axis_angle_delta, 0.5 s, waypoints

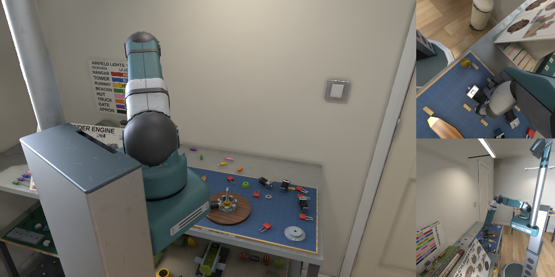R 333 326 54, 26 -54 -80, -35 71 -60, 20, tips 15 22 124, 15 72 125, 6 44 75. Base. Camera -278 -458 794, 66 59 -47, 66 -75 -1

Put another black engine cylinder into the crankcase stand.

position: -0.1 0.0 -2.0; rotation: 0.28 -0.23 0.93 0.2; gripper: 2.0; thumb: 0.0 -0.1 0.0; index: 0.0 0.0 0.0; middle: 0.0 0.0 0.0
base: 0.0 0.0 0.0
